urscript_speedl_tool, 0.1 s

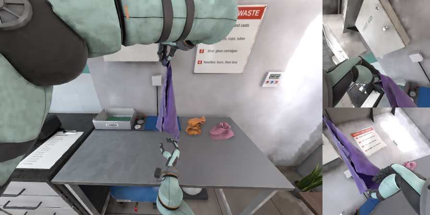R 17 396 358, -51 -2 86, 85 -19 50, 24, tips 13 22 104, 18 58 105, 4 60 105. L 14 49 436, -19 84 51, 70 48 -53, 0, tips 14 -37 105, 17 -45 106, 3 -37 105. Base. Head 1 27. Camera 599, 0 50 87, 100 0 0

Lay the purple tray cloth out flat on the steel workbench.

speedl(in_tool([-0.006, 0.012, 0.063, -0.09, 0.06, -0.09]), a=5) # right
rq_move(166) # right
set_thumb([0.000, 0.000, 0.000]) # right
set_index([0.000, 0.000, 0.000]) # right
set_middle([0.000, 0.000, 0.000]) # right
speedl(in_tool([0.000, 0.000, 0.000, 0.00, 0.00, 0.00]), a=5) # left
rq_move(255) # left
set_thumb([0.000, 0.000, 0.000]) # left
set_index([0.000, 0.000, 0.000]) # left
set_middle([0.000, 0.000, 0.000]) # left
set_base([0.000, 0.000, 0.00])
set_head([0.00, 0.00])
